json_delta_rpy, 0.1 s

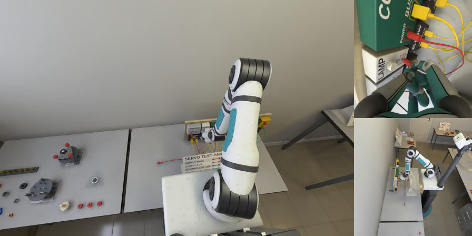R 484 -109 980, 48 -2 -88, -68 62 -39, 18, tips 0 32 87, 6 -1 144, -8 -8 125, -4 7 144, 19 3 102. Base. Camera 13 175 1875, 59 -9 -80, -14 -99 0

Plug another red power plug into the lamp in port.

{"arm": {"position": {"x": 0.1, "y": -0.1, "z": 0.4}, "grip": 0.16}}
